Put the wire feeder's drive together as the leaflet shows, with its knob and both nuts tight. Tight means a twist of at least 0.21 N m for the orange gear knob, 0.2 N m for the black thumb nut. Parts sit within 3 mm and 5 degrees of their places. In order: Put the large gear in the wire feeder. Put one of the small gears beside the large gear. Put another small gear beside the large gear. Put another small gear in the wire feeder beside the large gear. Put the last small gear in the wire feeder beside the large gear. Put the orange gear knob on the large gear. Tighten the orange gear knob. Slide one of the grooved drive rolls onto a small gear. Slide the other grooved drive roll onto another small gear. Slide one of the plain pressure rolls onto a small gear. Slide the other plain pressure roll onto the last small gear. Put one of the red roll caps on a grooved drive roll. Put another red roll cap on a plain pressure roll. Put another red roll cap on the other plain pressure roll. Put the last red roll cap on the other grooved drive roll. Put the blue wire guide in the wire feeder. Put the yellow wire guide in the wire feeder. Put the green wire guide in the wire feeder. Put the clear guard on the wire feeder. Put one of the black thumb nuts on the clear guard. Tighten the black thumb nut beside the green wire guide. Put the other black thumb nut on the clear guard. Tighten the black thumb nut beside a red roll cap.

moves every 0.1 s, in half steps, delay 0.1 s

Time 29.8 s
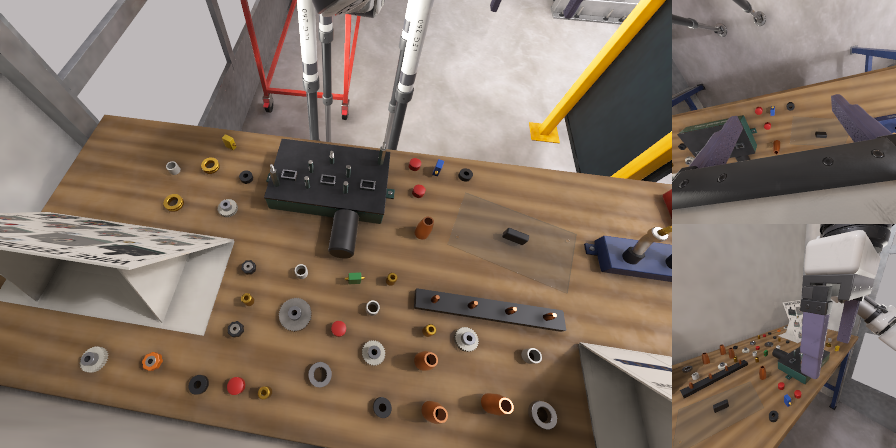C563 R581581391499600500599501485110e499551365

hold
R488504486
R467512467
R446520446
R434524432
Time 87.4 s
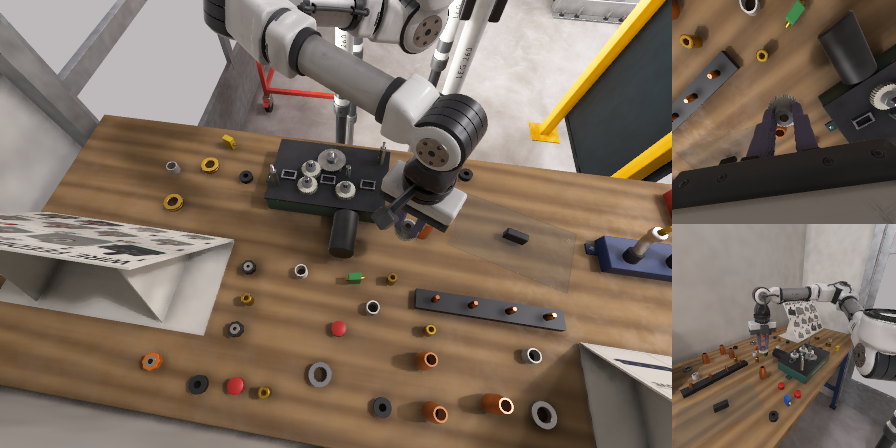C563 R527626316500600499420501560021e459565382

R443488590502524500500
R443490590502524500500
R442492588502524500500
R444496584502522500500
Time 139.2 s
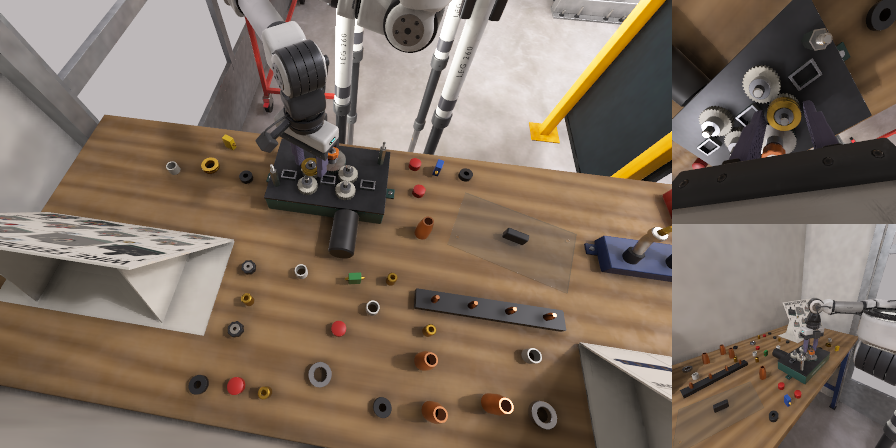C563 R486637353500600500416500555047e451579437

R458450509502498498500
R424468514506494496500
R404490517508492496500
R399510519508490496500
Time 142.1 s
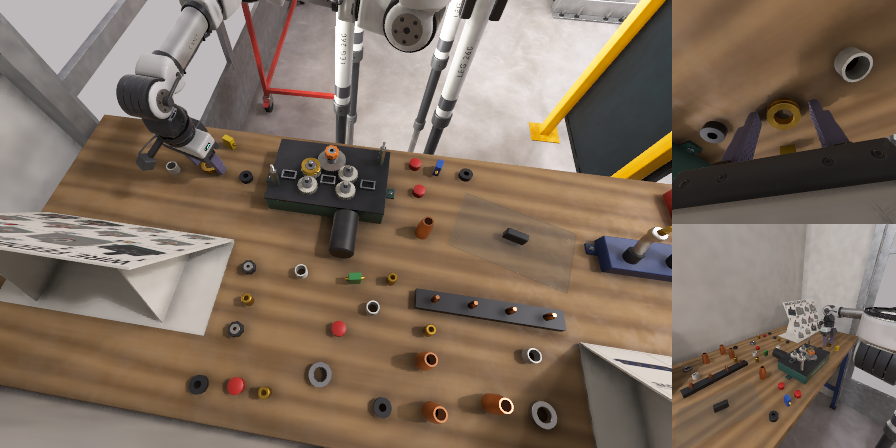C563 R425653365507598516408500540047e451588441

hold
hold
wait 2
R512476498
R530456495
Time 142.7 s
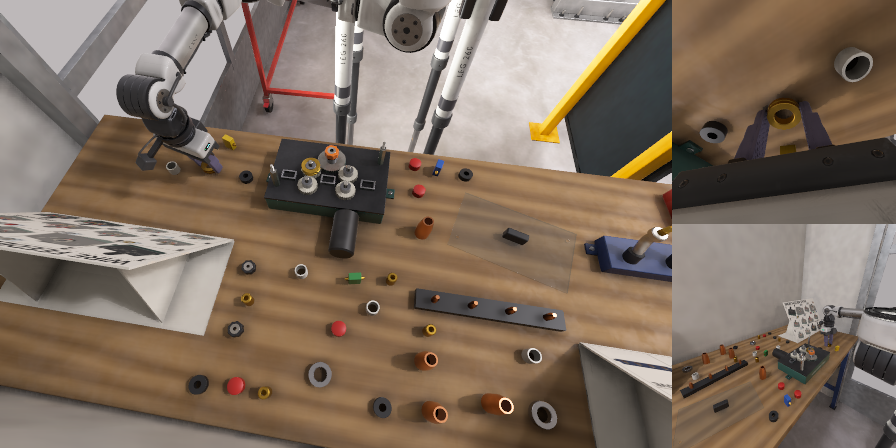C563 R425653365507598516408500540038e451588441

R556450490500498502500
R580456486
R592462483500498498500
R594464485e502484496
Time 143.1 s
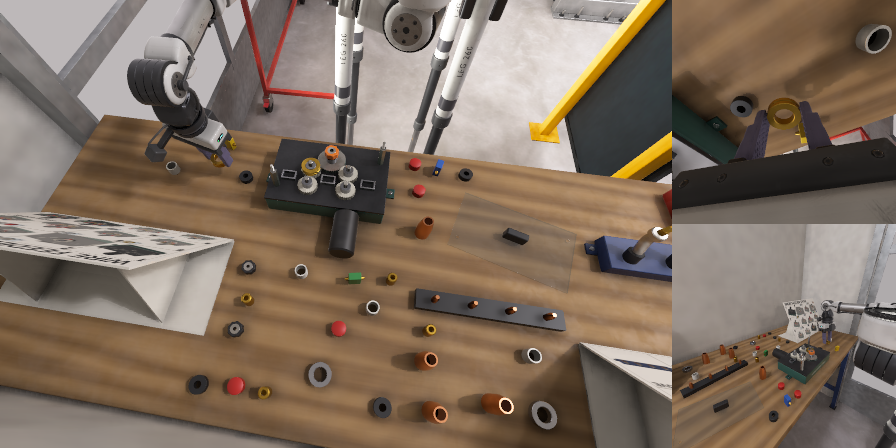C563 R439642362506599516408499539038e453581442

R596464483502498498500e500484492
R598466483e498484484
R598466483e499476480
R596466483500498498500e499474476
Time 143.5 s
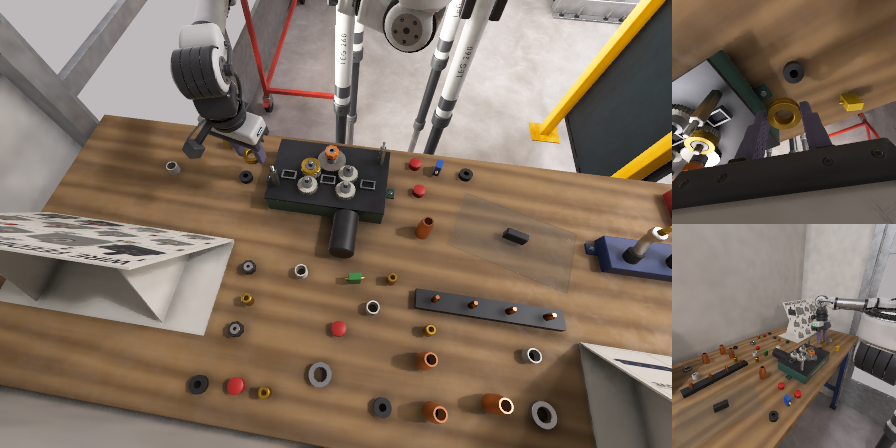C563 R457636359506598516408500538038e452578441

R596466481e497478468
R596464481500498500500
R596466481500498500500
R596466483500498498500
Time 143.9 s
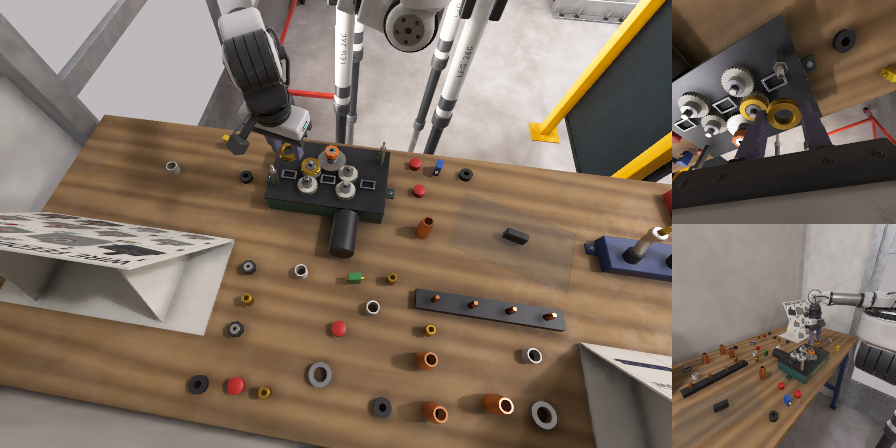C563 R480627355505599516407499537038e452570432

R598470483
R596482483500498498500
R578514484
R556542488
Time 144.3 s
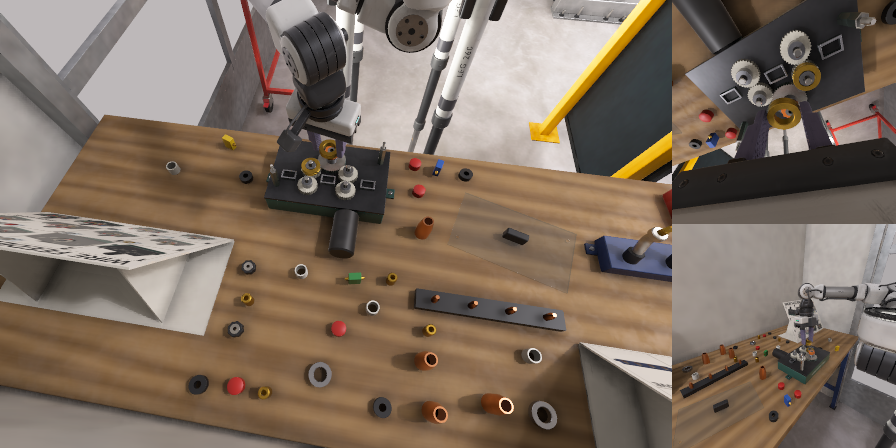C563 R500623351506599516406499535038e452565420

R530554493
R510548498
R500528500
hold
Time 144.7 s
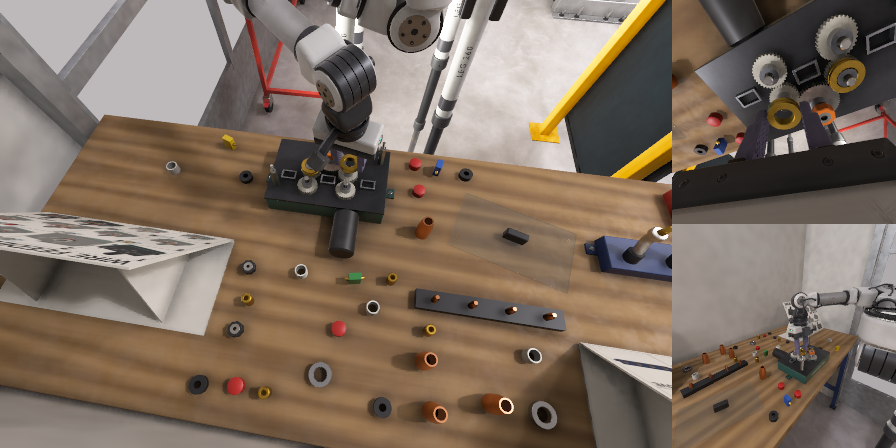C563 R505633350506598516406500535038e451568416

hold
hold
R500502498
R500506498
R498510500
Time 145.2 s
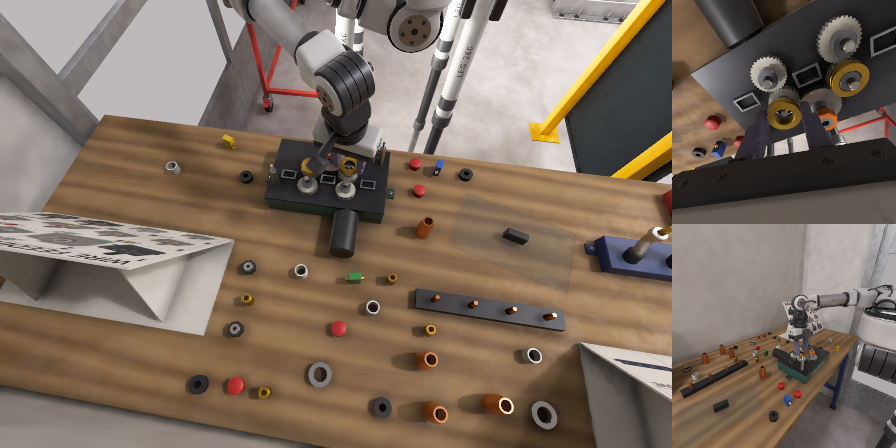C563 R505634350506598516406500535038e451569416

R498510500
R500510500
R500510500
R500512500
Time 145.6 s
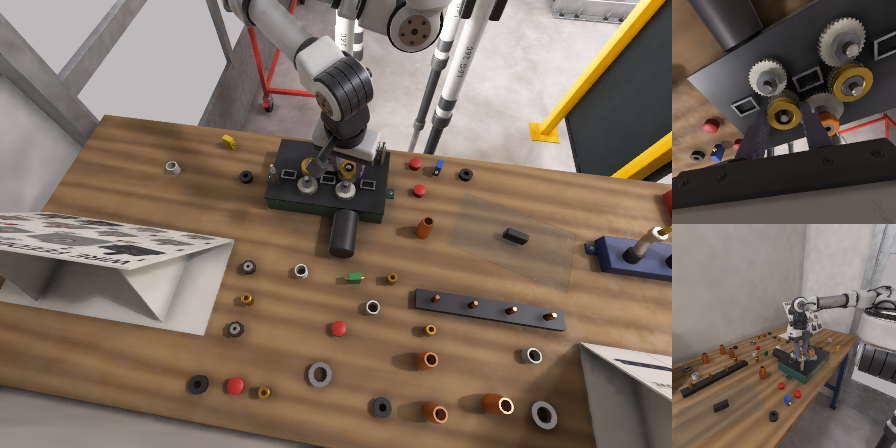C563 R505636350506598516406500535038e451569416

R500510500
R500508500
hold
hold
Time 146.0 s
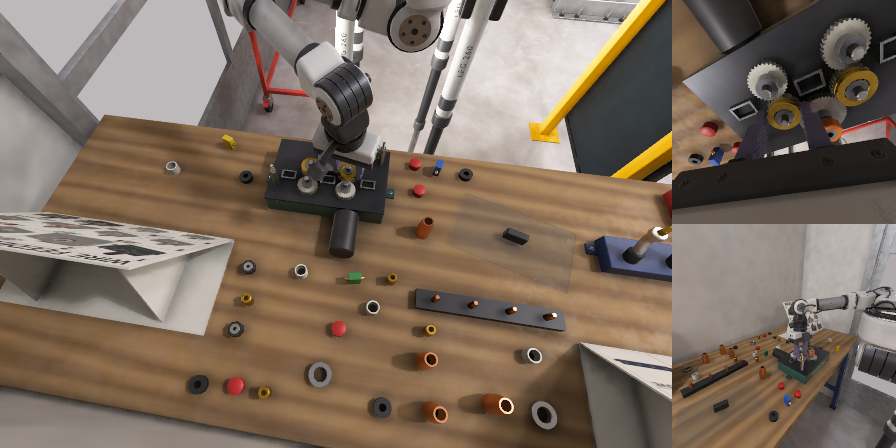C563 R505638350506598516406500535038e451570415

R500500500
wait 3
R500500500500500500510
R500500500500500500509
hold
hold
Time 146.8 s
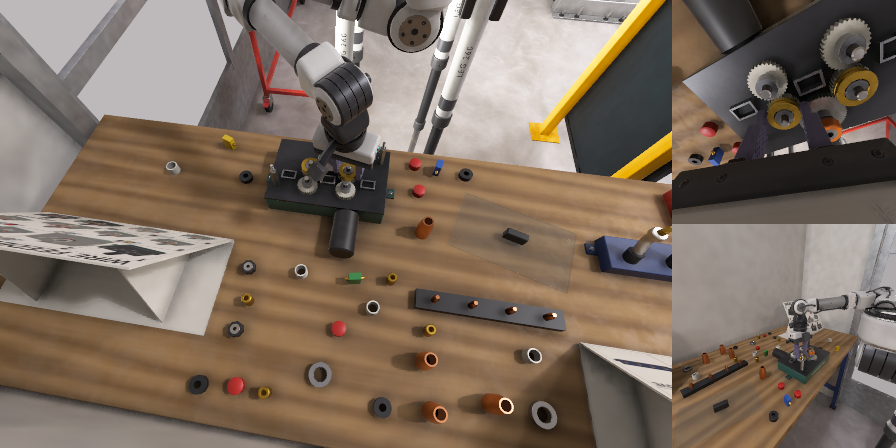C563 R505638350506598516406500535048e451570415

hold
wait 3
R502472498
R508444492500502500513
R527444467500514500500
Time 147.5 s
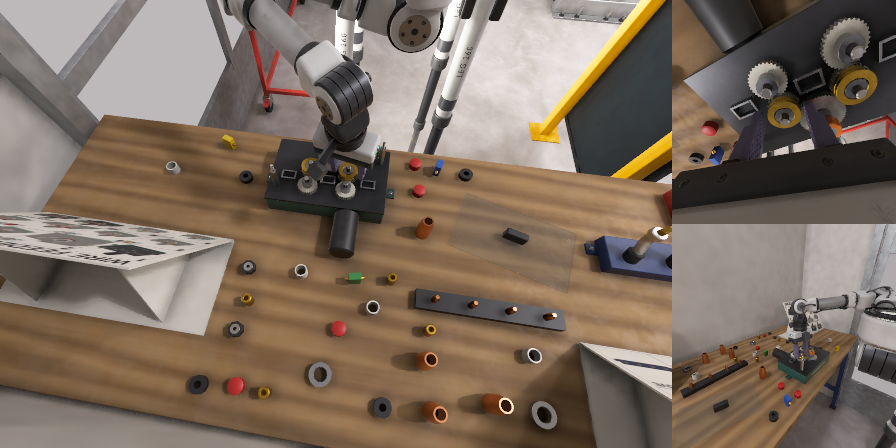C563 R505635350506598516406500535047e451569415

R546460437500530500500e516472426
R560480418500536500500e511502400
R564496412500538500500e515512394
R564506412500538498500e527500397
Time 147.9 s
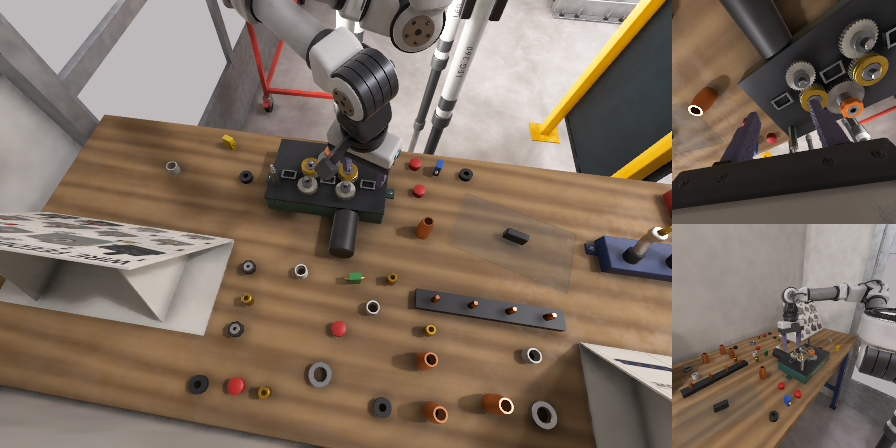C563 R514626338509599515414500552060e454565402

R564506412500538498500e535490405
R565506410500538500500e539494407
R563508410498538500500e537522407
R563508410498538500500e538530413
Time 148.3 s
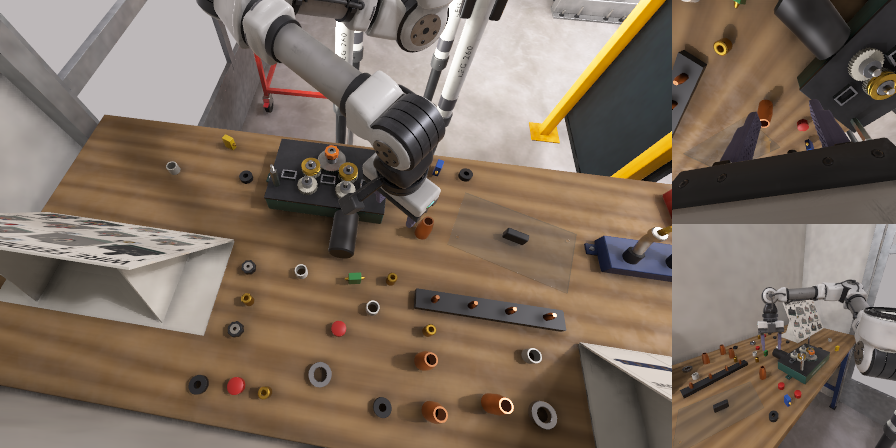C563 R530628316513598512435499576060e462566375

R564508412500540498500e546514421
R563506410498540498500
R563506410498538500500
R563508410500538500500
